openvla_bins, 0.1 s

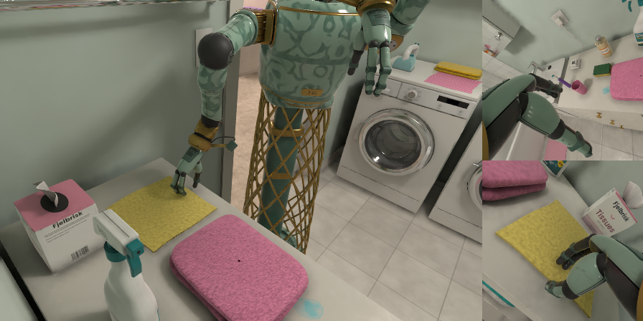R -143 76 821, -7 83 56, -65 39 -65, 29, tips 13 19 104, 18 60 105, 4 61 105. L 218 -148 543, -7 83 56, -6 -56 82, 81, tips 13 10 103, 18 -89 104, 3 -89 105. Camera 1372, 7 -83 -56

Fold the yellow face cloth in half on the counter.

128 130 129 128 128 128 111 128 128 128 128 128 128 128 128 128 128 128 128 128 128 128 255 128 128 128 128 128 128 128 128 128
